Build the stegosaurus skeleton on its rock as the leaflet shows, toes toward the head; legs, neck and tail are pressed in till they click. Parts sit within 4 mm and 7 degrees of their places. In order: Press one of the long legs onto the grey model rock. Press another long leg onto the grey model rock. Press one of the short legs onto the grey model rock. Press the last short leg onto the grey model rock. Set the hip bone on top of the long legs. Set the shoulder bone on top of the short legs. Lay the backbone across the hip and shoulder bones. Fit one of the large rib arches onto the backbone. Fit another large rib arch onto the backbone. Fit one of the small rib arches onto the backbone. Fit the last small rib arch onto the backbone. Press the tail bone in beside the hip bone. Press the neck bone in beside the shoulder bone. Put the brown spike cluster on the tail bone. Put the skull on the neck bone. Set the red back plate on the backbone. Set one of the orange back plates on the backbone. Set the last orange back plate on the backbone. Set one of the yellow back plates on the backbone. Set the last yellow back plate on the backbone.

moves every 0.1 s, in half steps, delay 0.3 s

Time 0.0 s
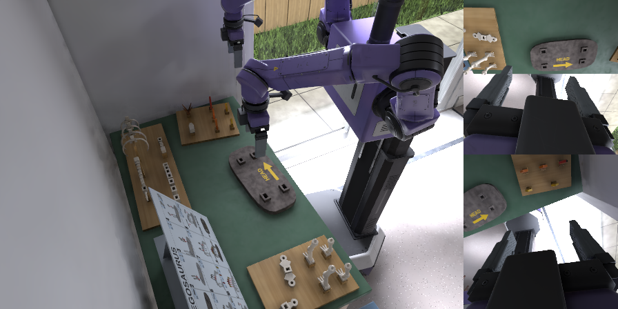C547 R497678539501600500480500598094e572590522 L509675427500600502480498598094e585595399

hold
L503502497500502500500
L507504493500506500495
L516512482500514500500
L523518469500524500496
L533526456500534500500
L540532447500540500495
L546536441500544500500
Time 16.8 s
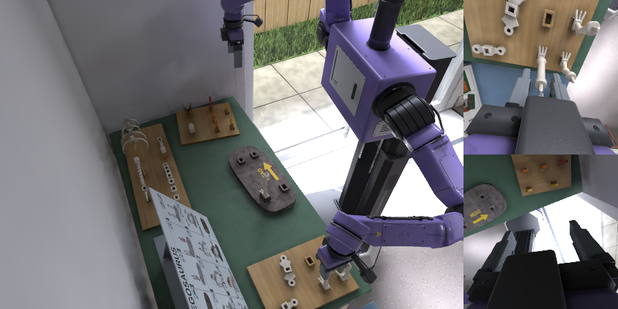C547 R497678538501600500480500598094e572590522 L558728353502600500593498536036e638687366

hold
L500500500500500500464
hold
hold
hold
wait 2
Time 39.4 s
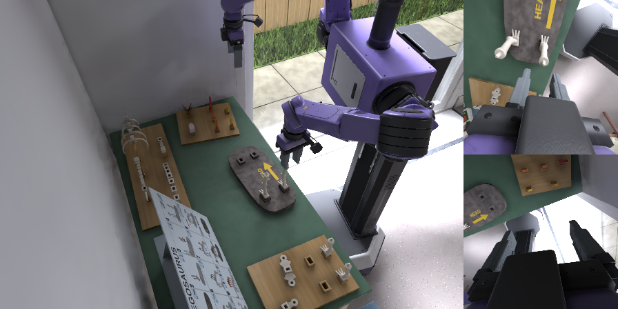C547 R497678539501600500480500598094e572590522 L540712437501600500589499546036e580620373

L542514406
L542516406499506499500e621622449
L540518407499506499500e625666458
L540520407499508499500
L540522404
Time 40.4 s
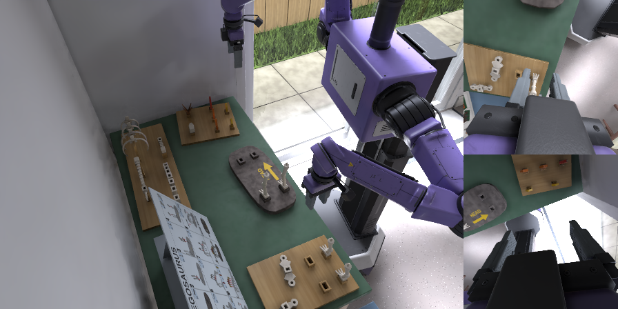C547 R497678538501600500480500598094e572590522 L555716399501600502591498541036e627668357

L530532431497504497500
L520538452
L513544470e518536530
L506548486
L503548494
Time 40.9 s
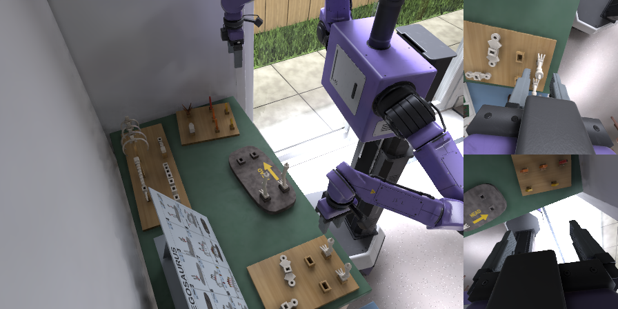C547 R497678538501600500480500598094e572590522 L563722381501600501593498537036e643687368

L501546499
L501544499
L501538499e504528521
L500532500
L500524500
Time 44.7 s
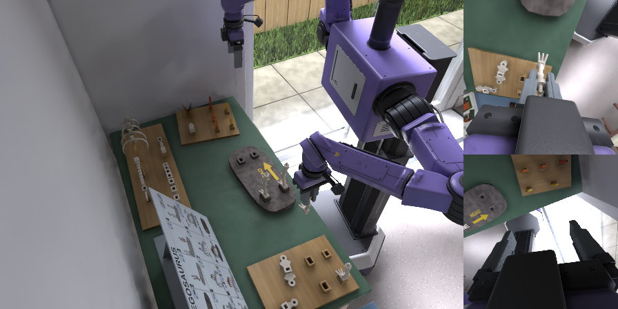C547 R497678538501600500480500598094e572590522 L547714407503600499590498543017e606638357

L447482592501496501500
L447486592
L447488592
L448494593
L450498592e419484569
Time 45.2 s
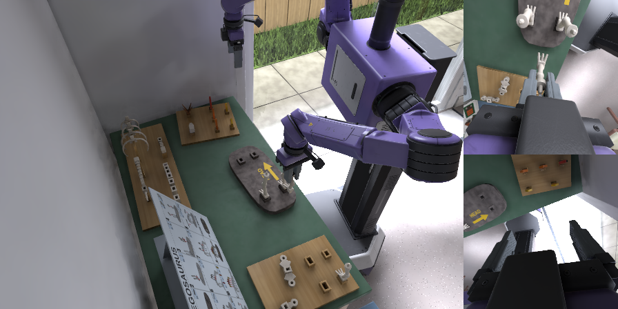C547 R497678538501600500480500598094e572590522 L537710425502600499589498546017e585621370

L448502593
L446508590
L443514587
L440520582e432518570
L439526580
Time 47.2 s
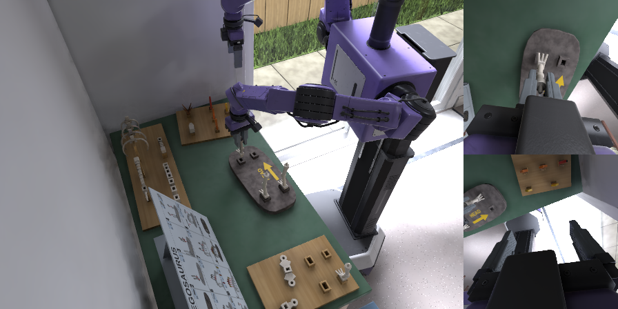C547 R497678539501600500480500598094e572590522 L500728477502600500589498546017e544634417

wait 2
L499502499
L499506499
L499510499
L499514499
L499514499
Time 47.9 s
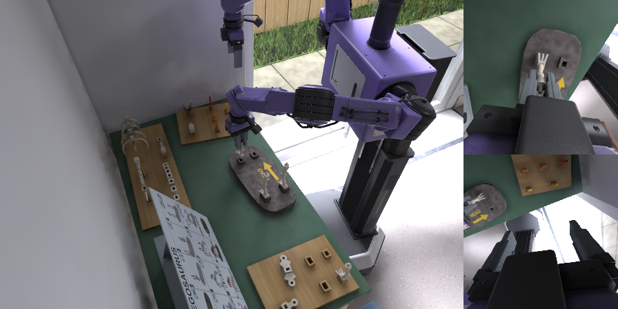C547 R497678539501600500480500598094e572590522 L500730477502600500588498547017e544635417

L499516499
L500514500e497514497
L500514500
L500512500
L500512500
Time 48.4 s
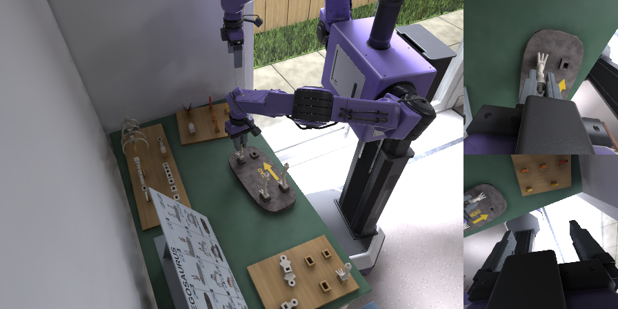C547 R497678539501600500480500598094e572590522 L500732477502600500588498547017e543636418

L500512500
L500510500
L500510500
L500508500
L500510500
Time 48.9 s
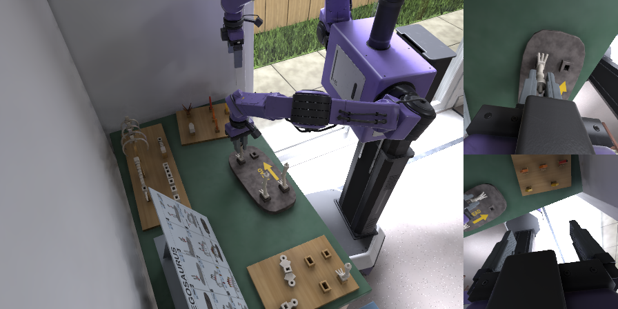C547 R497678539501600500480500598094e572590522 L500735477502600500588498547017e543638418

L500510500
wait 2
L500506500
L500502500
L500500500
L500496500
hold
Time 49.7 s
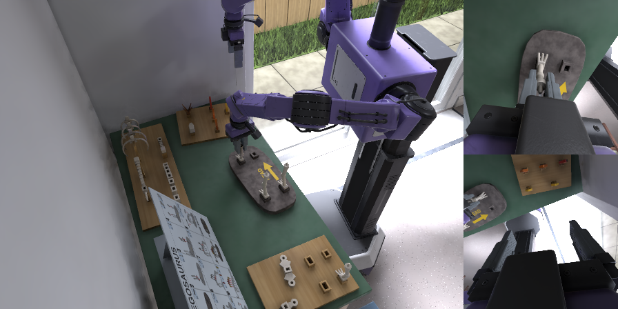C547 R497678539501600500480500598094e572590522 L500735477502600500588498547017e542639418

hold
hold
L500496500500500500514
hold
L501500499500500500504
hold
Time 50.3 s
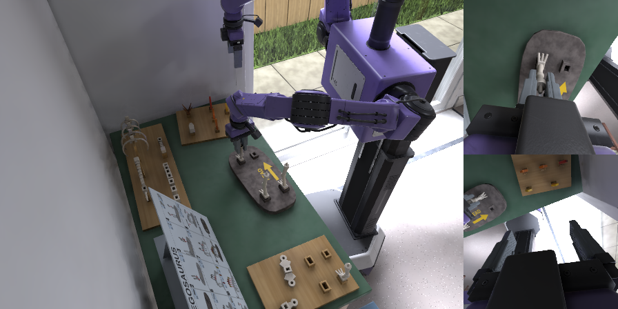C547 R497678539501600500480500598094e572590522 L500735477502600500588498547020e543638418

hold
hold
hold
L500494500
L500486500
L500470500
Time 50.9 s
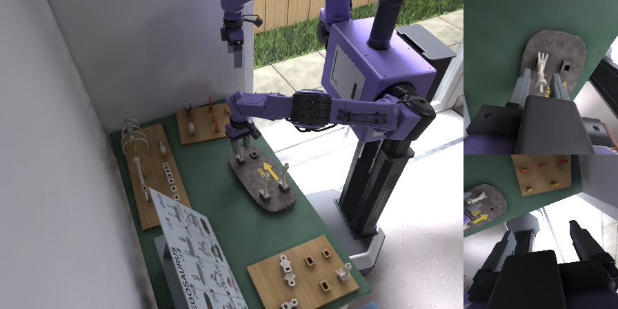C547 R497678539501600500480500598094e572590522 L500735477502600500588498547036e543638418

L500456500
L503444497
L507438490e514466480
L516436479
L526440463
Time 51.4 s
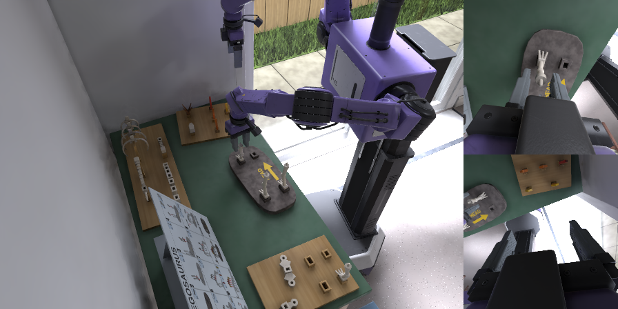C547 R497678539501600500480500598094e572590522 L500730477502600500588498547036e543636417

L539446445
L550452434e542456428
L556456425
L557460421
L557466418
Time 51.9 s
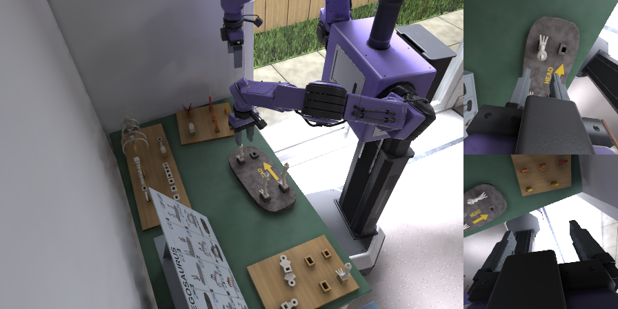C547 R497678539501600500480500598094e572590522 L504718470501600500588499547036e548627411

L557472416e560476421
L560480416
L561488414
L566494413e571498421
L566498413
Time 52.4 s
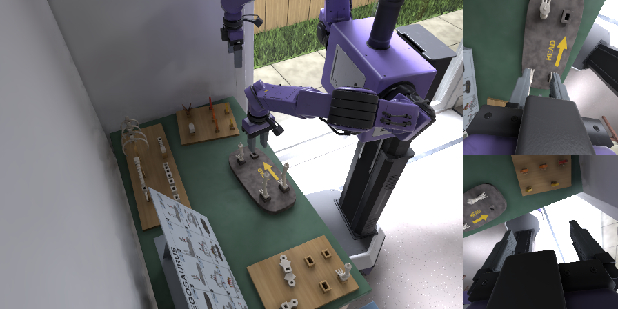C547 R497678539501600500480500598094e572590522 L517710453501600500588499547036e561619391

L567500414
L567500414
L566502413e591524427
L564502411499502499500
L560506410
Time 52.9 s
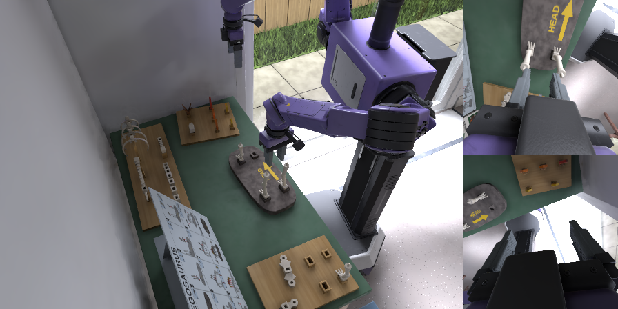C547 R497678538501600500480500598094e572590522 L528709437501600501588499547036e573619378

L557508410
L554512410499504499500e606572440
L553516408
L552518407499504499500e618624451
L552520407499504499500
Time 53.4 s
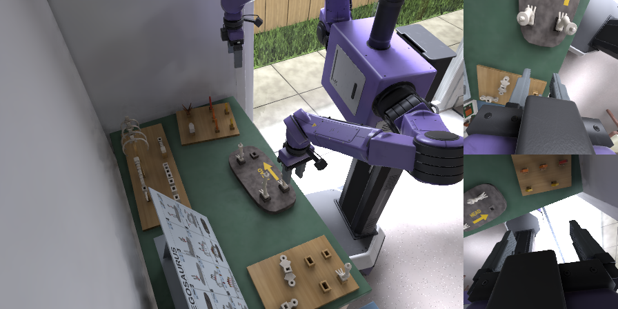C547 R497678538501600500480500598094e572590522 L540710419501600501589499546036e593625364

L550520408499506499500e619686484
L549520410
L550520406497506497500
L552520404
L552520401496504499500
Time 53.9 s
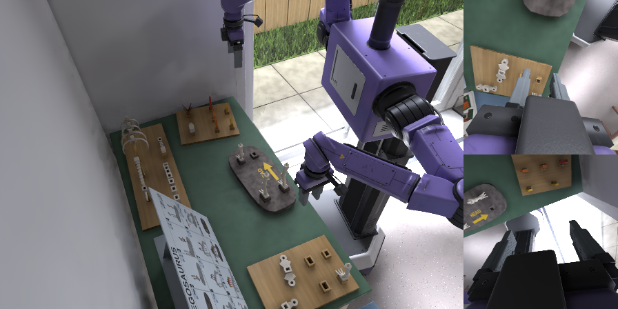C547 R497678538501600500480500598094e572590522 L550713401501600502590499543036e618652354

L552520401
L552520401497504497500
L553518403497504497500
L553518406
L550518408497504497500
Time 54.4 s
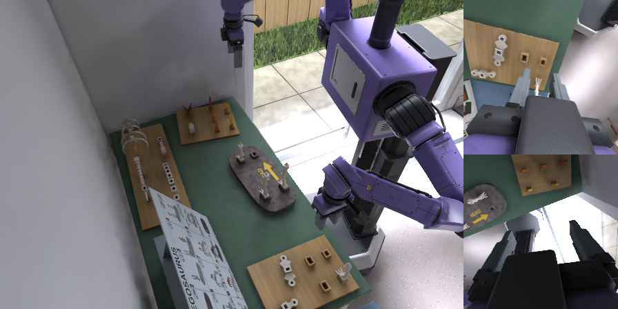C547 R497678539501600500480500598094e572589522 L560717382500600501592499540036e637681363

L546522418e534522531
L539528431499504499500e528512523
L527538451
L516544468e514512517
L509548483
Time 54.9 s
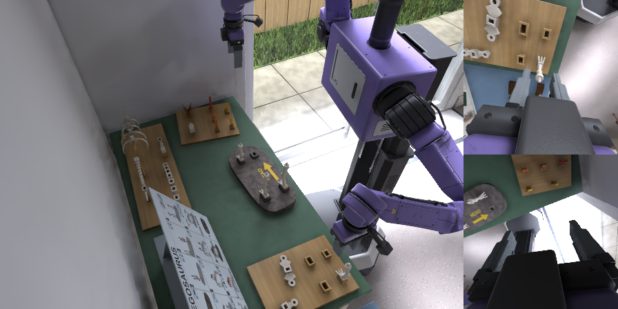C547 R497678538501600500480500598094e572589522 L569720364501600500593499538036e647689372

L504548493e508510514
L501548499
L501546499e506506509
L500540500
L500534500
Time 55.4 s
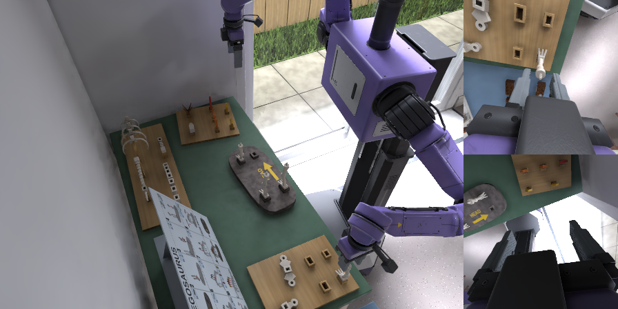C547 R497678538501600500480500598094e572590522 L572729359502600500593498537036e651692376

L500524500
L500518500
hold
hold
hold
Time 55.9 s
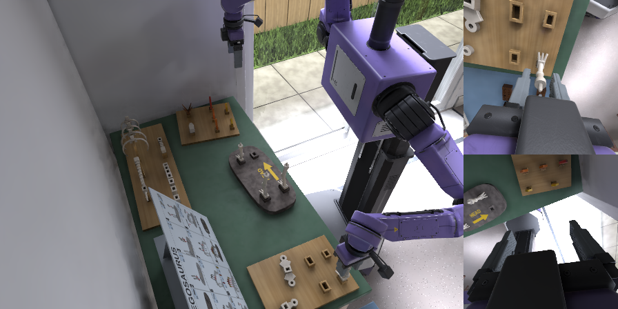C547 R497678538501600500480500598094e572590522 L572737359502600500593498537036e652694378

hold
L500500500500500500464
hold
hold
hold
hold
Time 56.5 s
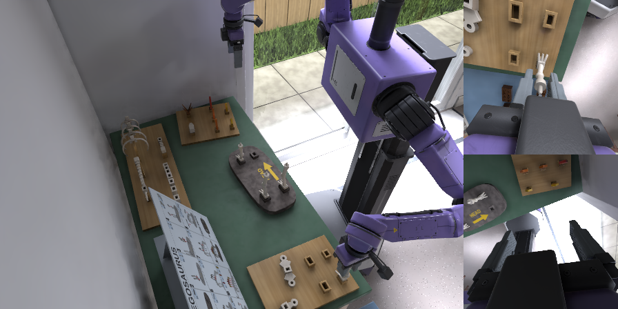C547 R497678538501600500480500598094e572590522 L572737359502600500593499537018e652695378

hold
L500496500
L500492500
L500486500
L500478500
L500468500e499486490
L500458500
L499448501
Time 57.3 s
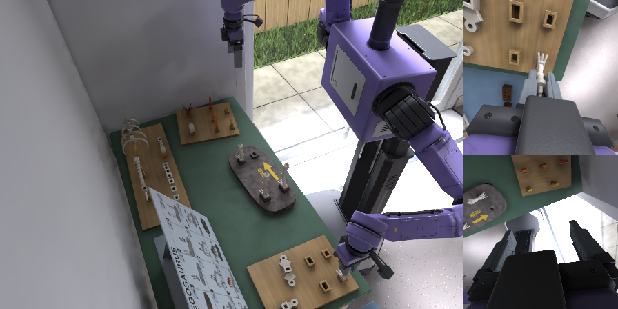C547 R497678538501600500480500598094e572590522 L572736359502600500593499537017e652693378

L496444507
L489444520
L481452535501498499500e486466472
L470462555
L461470572500496500500
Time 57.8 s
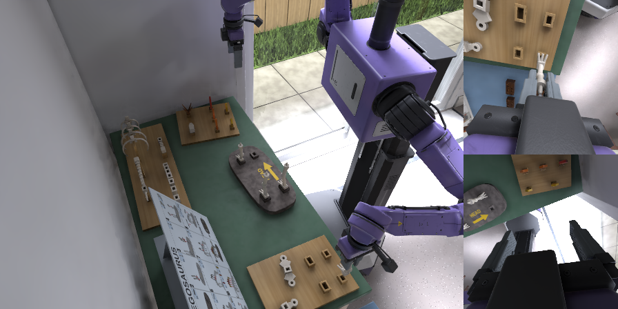C547 R497678538501600500480500598094e572590522 L572727359501600500593499537017e652689375

L456476583
L453480589500496500500
L451482590
L451484590503496500500e432448454
L451484590501496501500
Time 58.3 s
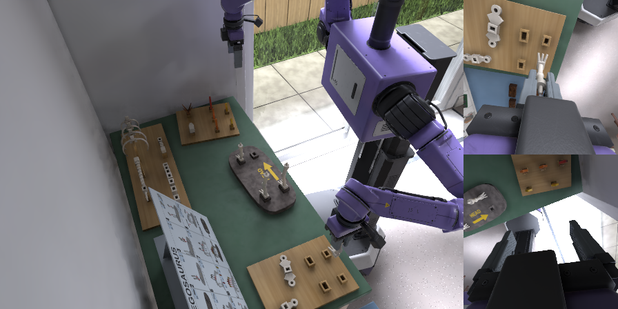C547 R497678538501600500480500598094e572590522 L564720373502600499592499539017e645679366

L451482590501496501500
L451482590501496501500
L451482590501496501500
L453482592501496501500
L451482590501496501500
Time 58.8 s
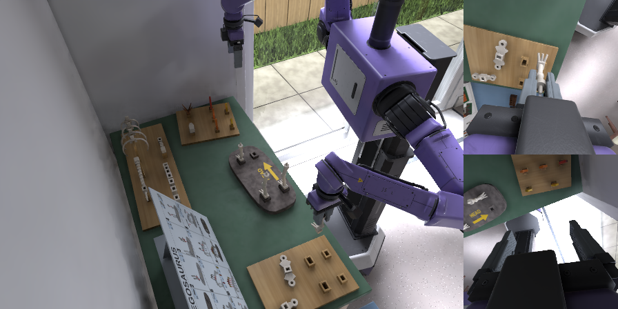C547 R497678538501600500480500598094e572589522 L554716391502600499591498541017e629666357

L448480590501496501500e384392508
L448480590501496501500
L448480593501496501500
L450482594501496501500
L450484594
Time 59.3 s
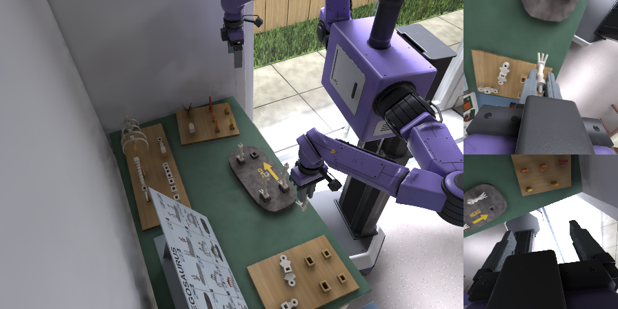C547 R497678538501600500480500598094e572590522 L545713409502600499590498544017e606643356

L450488594e399448554
L448492593503498503500
L448494593
L448496593
L450500594e413480572
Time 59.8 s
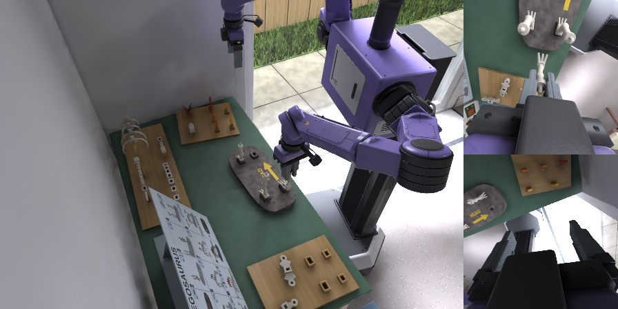C547 R497678539501600500480500598094e572590522 L536710426503600499589498546017e588630364

L451504596
L454508596
L458512594
L463516596e433506577
L465518596
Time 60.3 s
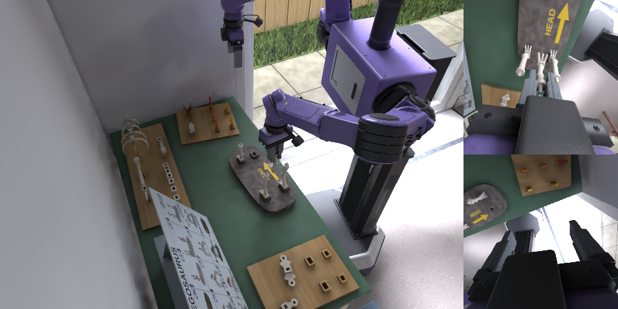C547 R497678539501600500480500598094e572590522 L525710446502600499589498546017e566624381

L468522596
L468524596
L470526597e449522582
L471526593
L473528586
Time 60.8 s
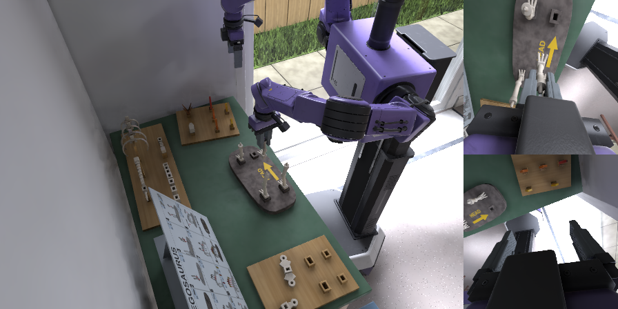C547 R497678538501600500480500598094e572590522 L519715465502600499589498546017e554625398

L477530571
L481534555
L488536534
L494540517
L497538506e490526507
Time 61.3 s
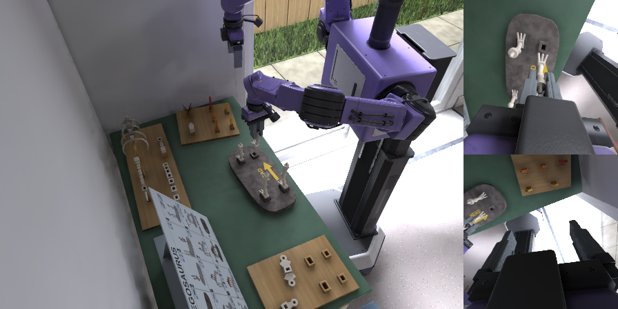C547 R497678539501600500480500598094e572590522 L514721482502600499589498546017e546630413

L499534501
L500528500
L499518499500500500500
L500512500
hold
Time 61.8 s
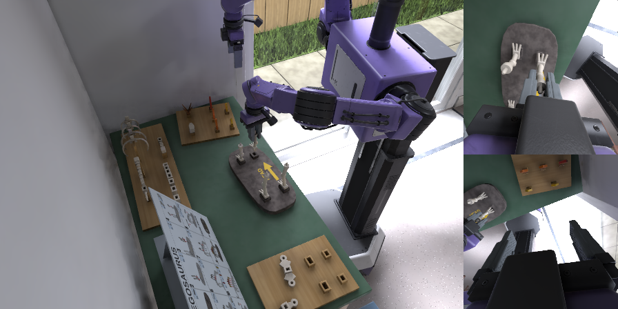C547 R497678538501600500480500598094e572590522 L513728484501600500589499546017e544635415

hold
hold
L500502500
L499504501
L499510501
L500512503
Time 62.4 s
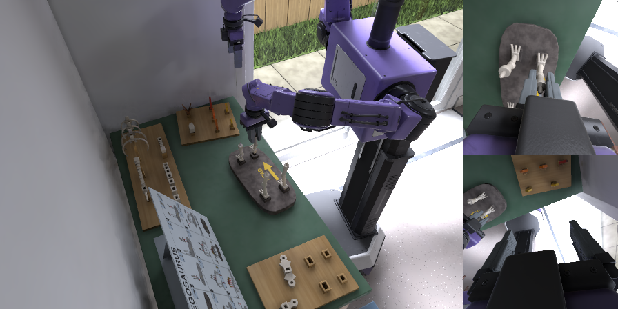C547 R497678539501600500480500598094e572590522 L513730484502600500589499546017e544636416

L501514501
L501514501
L500516500
L500516500
L500514500
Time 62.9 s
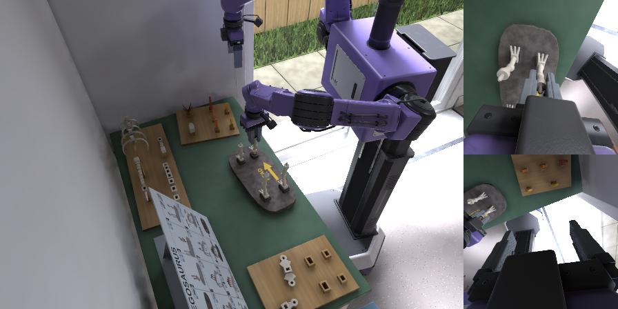C547 R497678539501600500480500598094e572590522 L513732484502600500589499546017e543637416

L500518500
L500520500
L500516500
L500508500
L500508500
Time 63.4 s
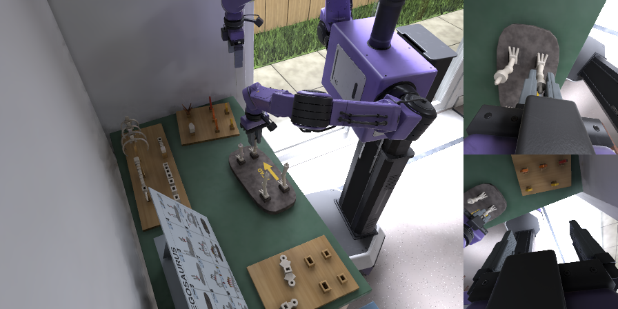C547 R497678538501600500480500598094e572590522 L513735484502600500589499546017e543639417

L500510500
hold
hold
L500508500
L500504500
L501500501
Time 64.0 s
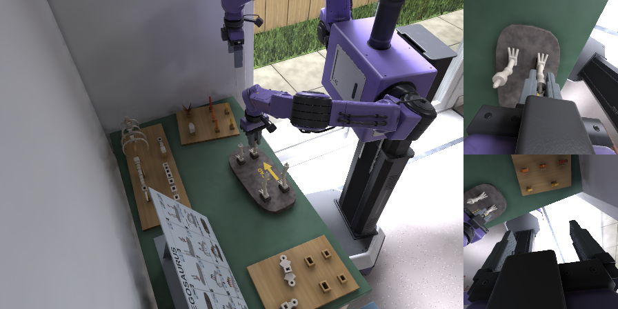C547 R497678538501600500480500598094e572590522 L513735484502600500589499546017e542639417

L501498501
hold
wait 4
L500498500500500500517
hold
L500500500
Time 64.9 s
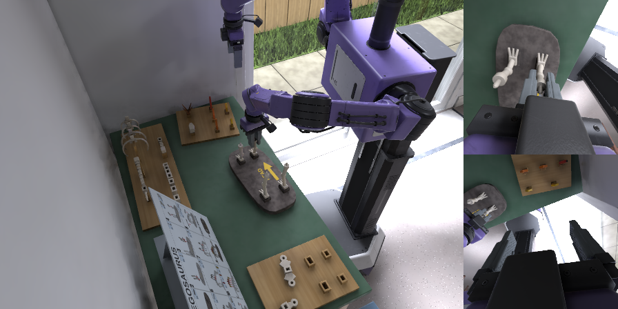C547 R497678538501600500480500598094e572590522 L513735484502600500589499546017e543638417

hold
hold
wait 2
L500494500e500504494
L500484500
L500470500
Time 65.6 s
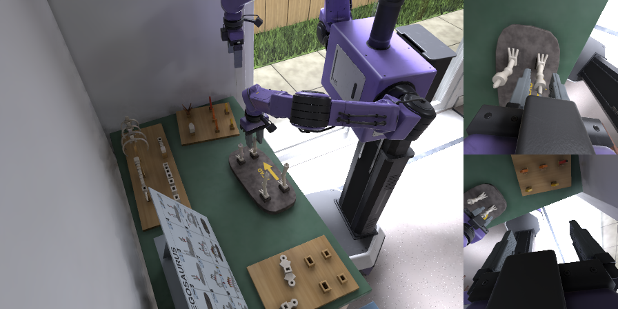C547 R497678539501600500480500598094e572590522 L513735484502600500589499546034e543639417

L501456499
L501444496
L504438490
L506438477e519466468
L509442460
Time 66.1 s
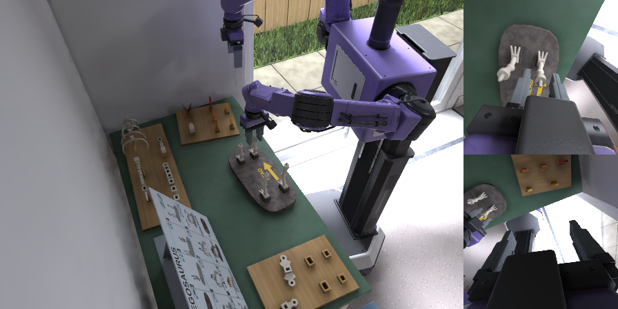C547 R497678539501600500480500598094e572590522 L513729484501600500589499546034e544636416

L515446441
L519450425
L522456414e542472420
L525460408
L525464405
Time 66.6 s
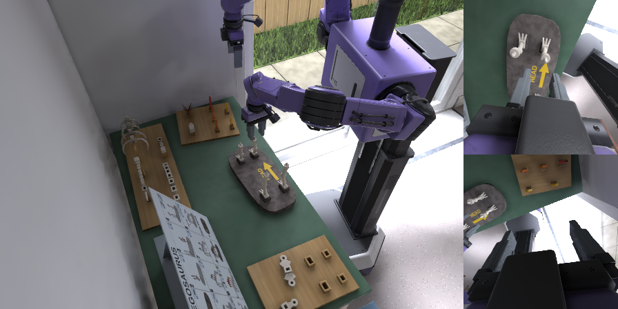C547 R497678539501600500480500598094e572590522 L515717476501600500589499546034e549628406

L526470404
L525480403e557496418
L523490401
L523496401
L523500398
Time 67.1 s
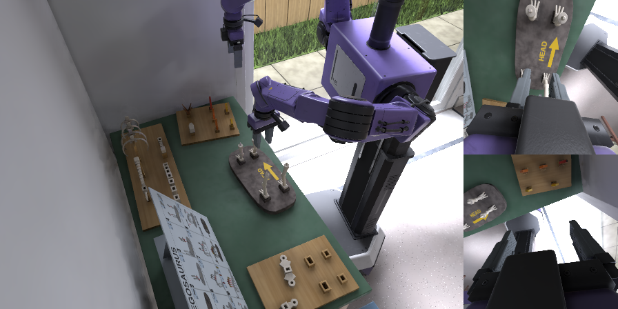C547 R497678539501600500480500598094e572590522 L520710457501600500589499546034e559624389

L525500400e566518427
L523500398
L523500398
L522504397
L521508398499502499500e577538444
